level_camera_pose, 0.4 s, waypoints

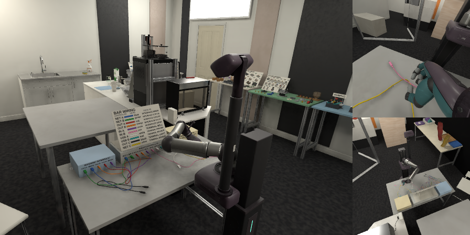R 215 812 1554, 32 89 32, 68 2 -73, 8, tips 17 31 106, 18 63 108, 6 43 74, -10 40 66, -22 39 60. Base. Camera 901, 1 34 94, 100 -4 0
R554703638532589532568502427008t500500500i500500500m500500500r500500500l500500500 B500500500

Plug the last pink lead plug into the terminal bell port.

R583713641546588510519501402008
